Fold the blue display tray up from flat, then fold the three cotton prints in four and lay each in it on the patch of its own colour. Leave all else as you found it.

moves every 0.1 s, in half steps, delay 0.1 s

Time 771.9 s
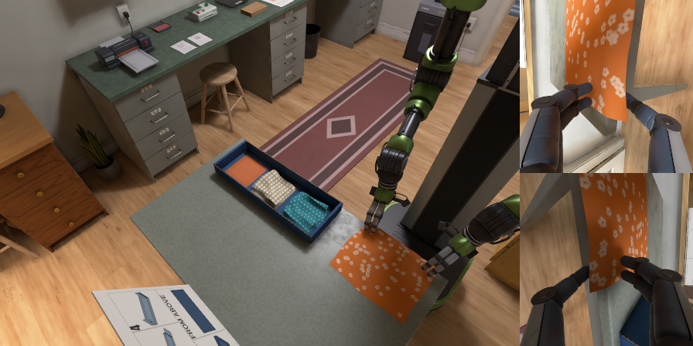C550 R581737380461560430455421458040t500470646i512528646m488528647e640658479 L616737343428560465544579542040t500529646i512472647m488472647e723659384

R500466503 L503466500
R500464500 L500464500
R500464500 L500464500
R497468497 L497468497
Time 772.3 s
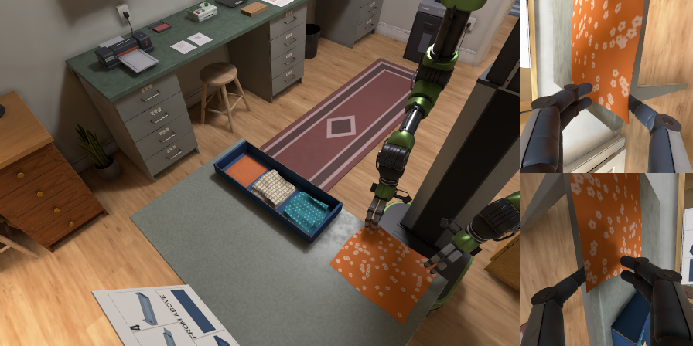C550 R581731380461560430455421458040t500470646i512528646m488528647e641657480 L616731343428560465545579542040t500529646i512472647m488472647e725659384

R494476492 L493476495
R489486491 L489484491
R486492486 L488492489
R487494488 L488494489
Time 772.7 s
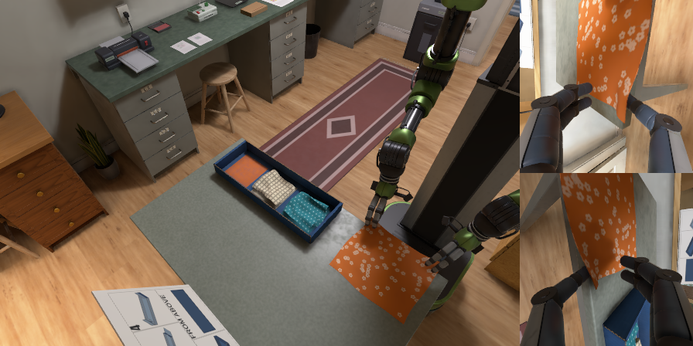C550 R580728379461560430455421458040t500470646i512528646m488528647e640658479 L615728342428560465545579543042t500531646i512472647m488472647e725659385

hold
Lt500496500
L491500492498500501500t500495499
Lt500494499
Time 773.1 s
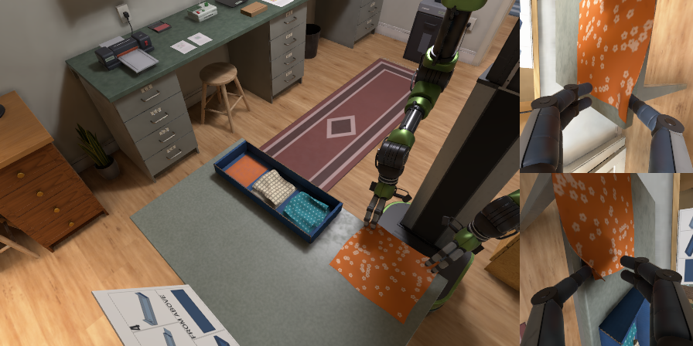C550 R579728378461559430455421458040t500470646i512528646m488528647e640658478 L615728342428561466545578543044t500533646i512472647m488472647e724659384

Lt500493499
hold
Lt500492499
R499502498 Lt500491499
R497504497
Lt500490499
Lt500490499
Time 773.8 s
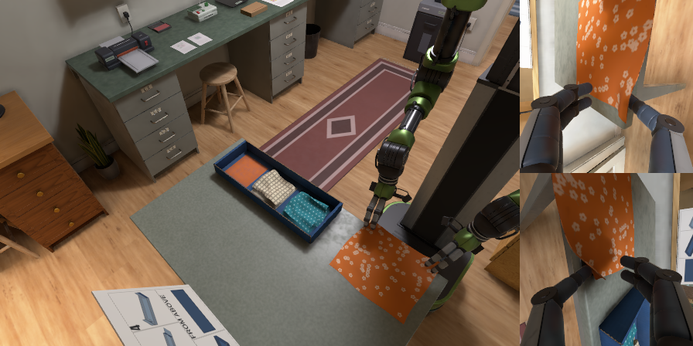C550 R578728378461559430455421458040t500470646i512528646m488528647e640658478 L615728342429561466546578543043t500532646i512472647m488472647e724659384

Lt500489499
Lt500489499
Lt500489499
R502500499 L492498494t500488498
R507502505 L499500498
R513506510503500497500 L505504506497500503500t500488498
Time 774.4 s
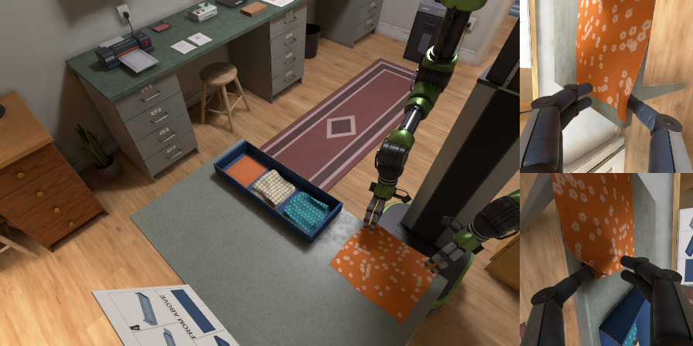C550 R579728378461559430455421458040t500470646i512528646m488528647e640658478 L615728342429561466546578543041t500530646i512472647m488472647e724659384

R514514514509500492500 L508512509505500496500t500488498
R513520512514500486500 L508518509511500488500t500492498
R508526506522498479500 L508526506519500479500t500505501
R503530503526498472500 L501526502525500474500t500508501
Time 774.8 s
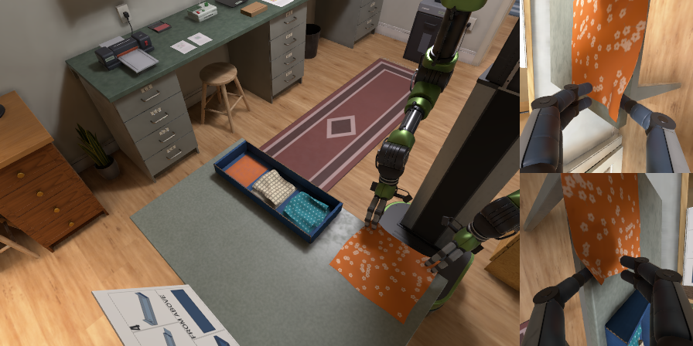C550 R581731380465566434451427453037t500474645i512528646m488528647e639658477 L616731343432566468549573547032t500521644i512472647m488472647e723659384

R496524495531500468500 L497524497531500468500t500508501
R493516495532500467500 L493516495532500467500
R496508495525500474500 L495510494523500475500
L497504497514500486500
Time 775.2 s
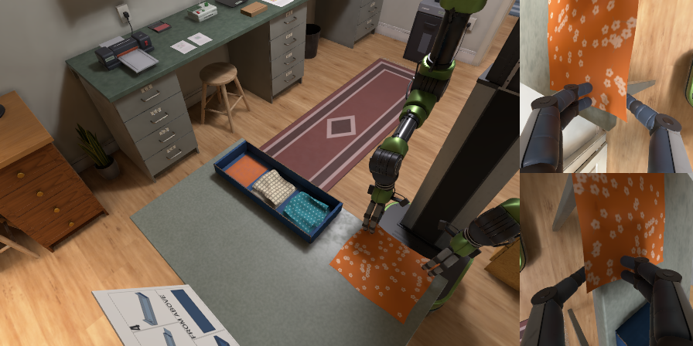C550 R580735379478581445440444443040t500471646i512528646m488528647e633661467 L616735343444580480560556557039t500529645i512472647m488472647e712661381

R500500500
L503498503
hold
hold
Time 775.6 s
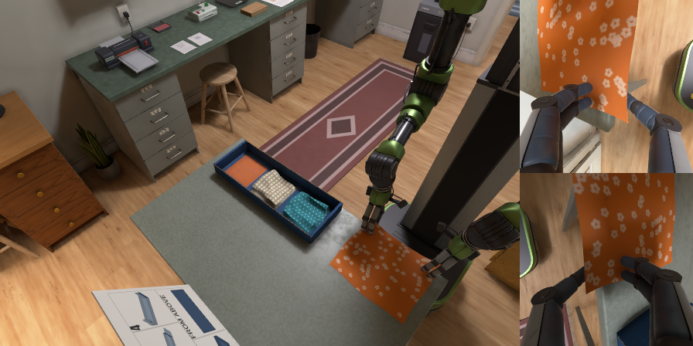C550 R580735380480583447438448441040t500471646i512528646m488528647e632662466 L616735343446582482562553558040t500529645i512472647m488472647e711662380

hold
hold
L499500498
hold
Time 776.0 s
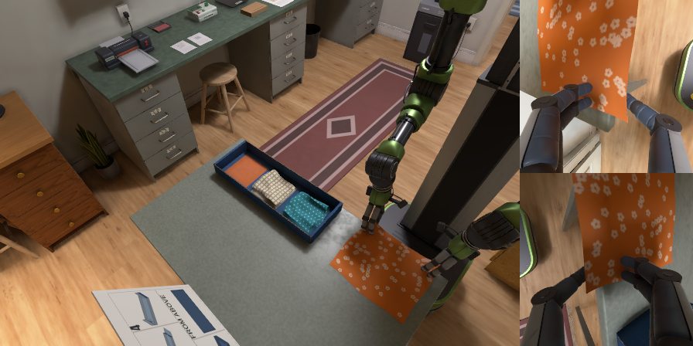C550 R580735379480583447438448441040t500471646i512528646m488528647e632662465 L616735343446582482562553558040t500529645i512472647m488472647e710662380

L500498500
hold
hold
R501502502 L501502502
R501506502 L501506502
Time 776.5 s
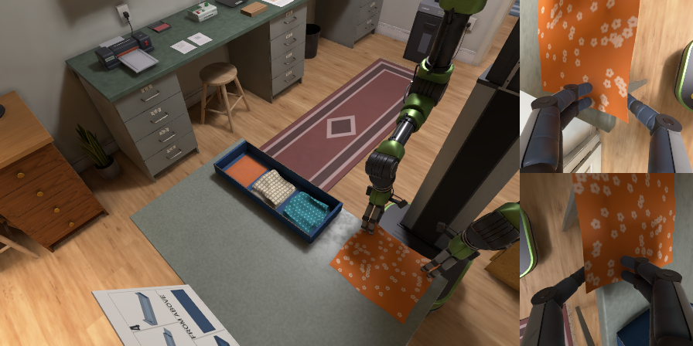C550 R580735379480583447438448441040t500471646i512528646m488528647e632662465 L615735343446582482562553558040t500529645i512472647m488472647e710662380

R501508502 L501508502
R501508502 L501508502
hold
hold
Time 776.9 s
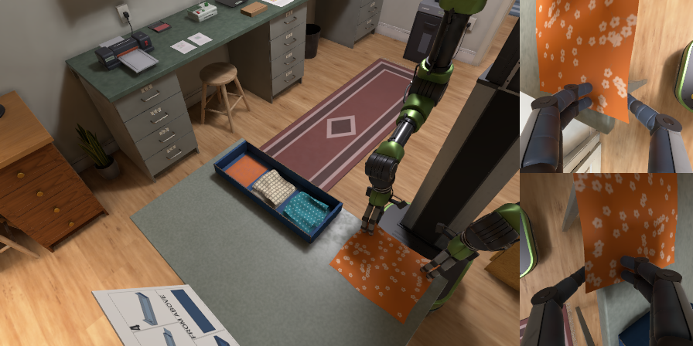C550 R580736379480583447438448441040t500471646i512528646m488528647e632662465 L615736343446582482562553558040t500529645i512472647m488472647e710662380

hold
L501500502
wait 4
R504498502 L504498502
hold
hold
hold
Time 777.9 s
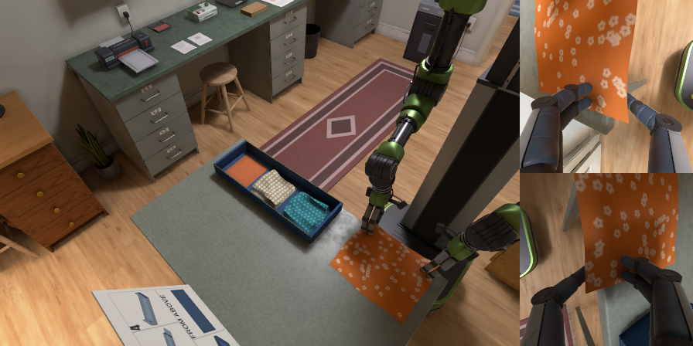C550 R580736380480583447438448441040t500471646i512528646m488528647e632662465 L616737343446582482562553558040t500529645i512472647m488472647e710662380

R501498502
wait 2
R501502502 L501502502
R501504502 L501504502
hold
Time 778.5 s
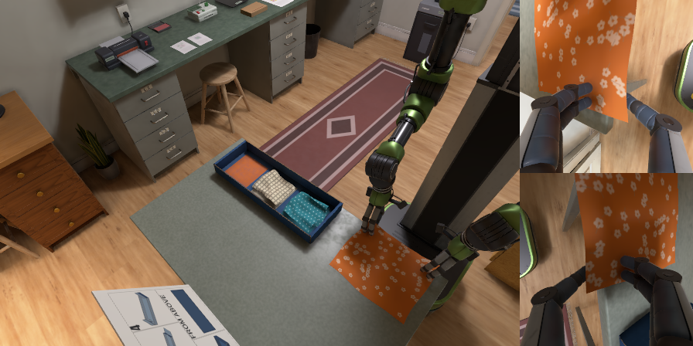C550 R580737380480583447438448441040t500471646i512528646m488528647e632662465 L616737343446582482562553558040t500529645i512472647m488472647e710662380

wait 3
Lm500501500
hold
R500502500
hold
hold
Rm500499500 Lm500502500
hold
hold
R504502505497500503500 L503502503497500503500
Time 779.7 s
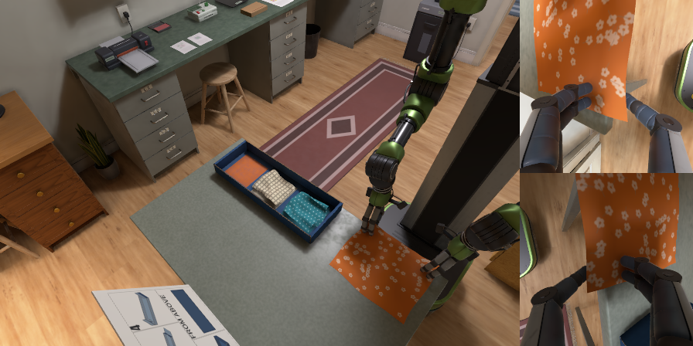C550 R580737380480582447439447441040t500471646i512528646m488529646e632662465 L616737343446582482561553558040t500529645i512472647m488471646e710662380

R506502508495500507500m500498500 L505502506494500505500
R509504511494500508500 L508504509494500508500
R511504509492500509500 L511504509492500509500
R511504509491500508500m500497500 L512504511492500509500m500503500
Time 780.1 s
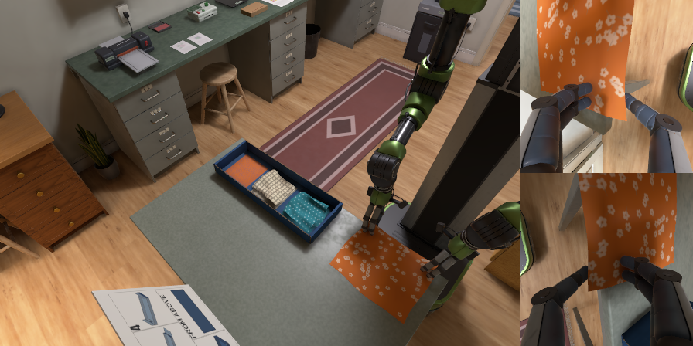C550 R581737381477580445441443443041t500471646i512528646m488529647e634661468 L616737344443580479559557557040t500529645i512472647m488471647e713661381

R511504509491500508500 L511504509491500508500
L508502506
Rm500496500
hold
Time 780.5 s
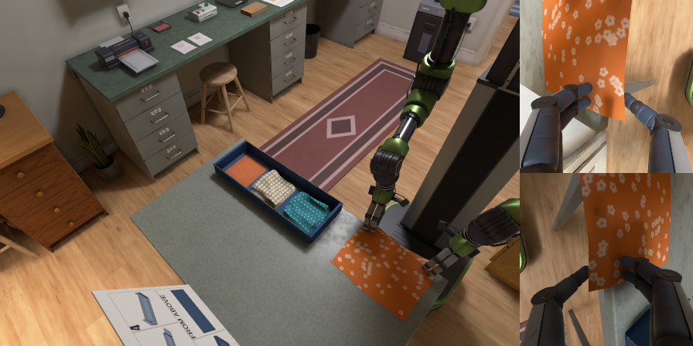C550 R582738382474577442443439445041t500471646i512528646m488529647e636660471 L618738345441577476557561554040t500529645i512472647m488471647e717661382

R501500502 Lm500504499
Rm500495499
Lm500504499
Rt500495500i500505500m500501499 Lt500505500i500495500m500498500
R501496502m500502499 L501496502m500497500
R503498503495500507500m500503499 L503498503495500507500m500497500
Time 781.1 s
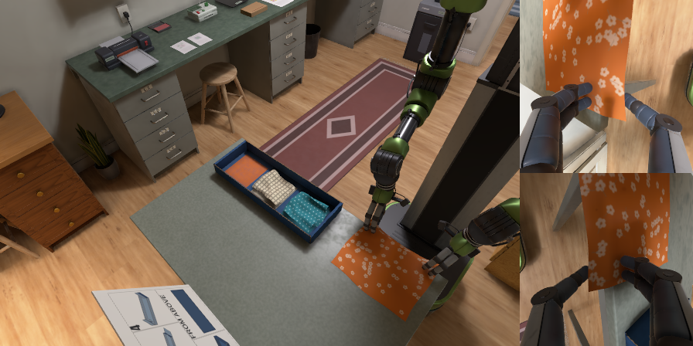C550 R583738382474577442443439445044t500469646i512530646m488530647e636660472 L618738345440577476557561554043t500531645i512470647m488471647e717661382

R508504506485502516500 L505504506487500516500m500497500
R511510509477502525500m500502500 L508512509479502525500i500499500
R509514508474500528500 L506514508474502528500
R503512503475500526500 L503512503475502526500
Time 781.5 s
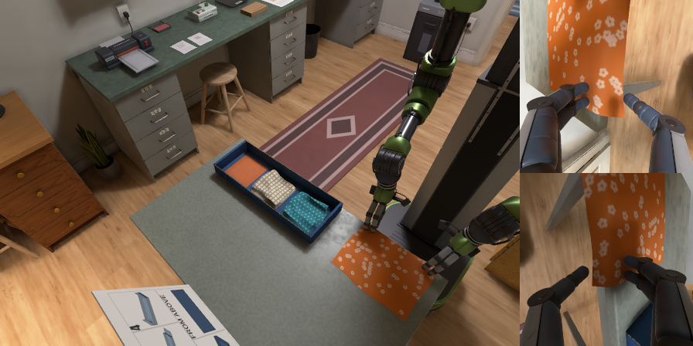C550 R583739382467570436448430451049t500466646i512532646m488532646e639658477 L618739345434570471552569550049t500534645i512468647m488468647e722659384

R495508497478500521500 L496508495480500522500
R489504491485500516500 L491506489486500517500
R484500485 L484500485
R484500485 L484498485495500504500
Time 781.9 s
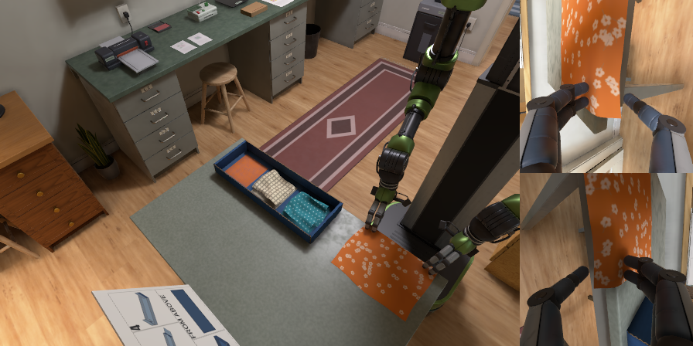C550 R582740382460558429457420459049t500466646i512533646m488532646e640658479 L617740345427558465543580541049t500534645i512467647m488468647e725659384

hold
hold
hold
hold
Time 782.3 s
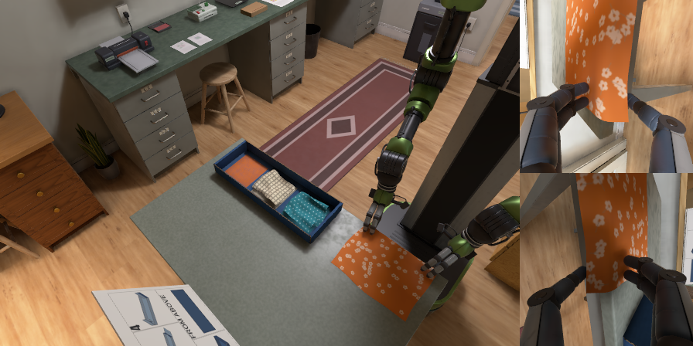C550 R580740380459557429458419459049t500466646i512533646m488532646e639658478 L615739343426557464543581540049t500534645i512467647m488468647e723659384

hold
L500500500
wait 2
R499494498 L499496498
R497490497 L499492498500498500500
